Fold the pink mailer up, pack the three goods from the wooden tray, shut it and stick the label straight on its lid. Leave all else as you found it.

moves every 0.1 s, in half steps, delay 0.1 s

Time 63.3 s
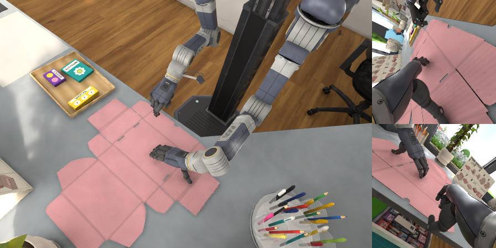C558 R497691378487597479449475418025t516519607i516575607m506544573r490540565l478539559e549672478 L510701323478595480573503432096t515537605i522371607m504370608r487369605l470376585e585666369

Rl501500501 Lt503499500
hold
Rt500499500 Li503507505
R499506498502504499500
R497512497506508498500
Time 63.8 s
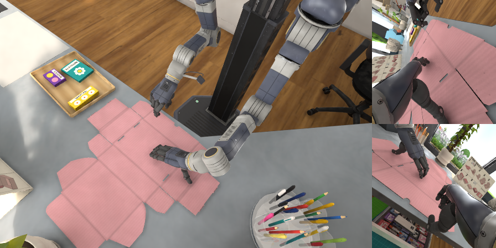C558 R498692378487597479448476418028t516517606i516577607m506544574r490540566l479539560e549672477 L510701323478595480573503432096t515537605i521371608m504370608r487369605l470376585e585666369

R497514497506508498500 Lt503500500i503507504
R497516497505508496500
R498516494505510496500
R498514494506510498500
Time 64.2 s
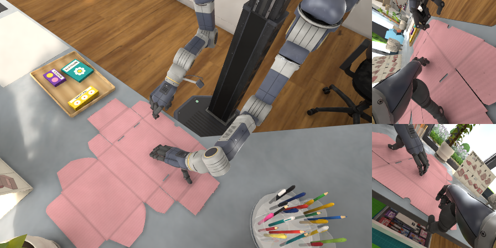C558 R497695377489598484442481421028t516517607i516577607m506544574r490540566l479539560e544673476 L510701323478595480573503432096t515537605i521371608m504370608r487369605l470376585e585666369

R497512497505508496500
R496512498503508497500
hold
Li503506504
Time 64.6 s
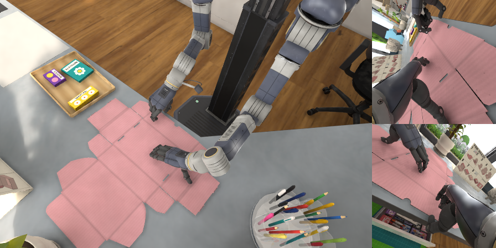C558 R496698377490599488437484424028t516517607i516577607m506544574r490540566l479539560e539674475 L510701323478595480573503432096t515537605i521371607m504370608r487369605l470376585e586666369

Lt502499500
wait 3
Li503506503
R501502502
hold
Lt503500500i502506504
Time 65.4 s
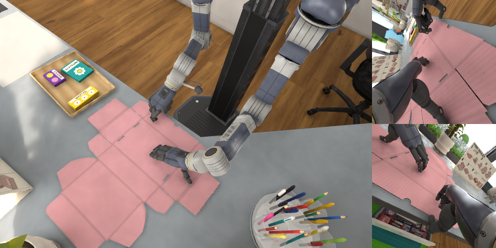C558 R496698377490599488437484424028t516517607i516577607m506544574r490540566l479539560e540674475 L510701323478595479574502432096t514537605i521370606m504370608r487369605l470376585e586666370

R500502500
hold
hold
R501502502 L504514502i503506505
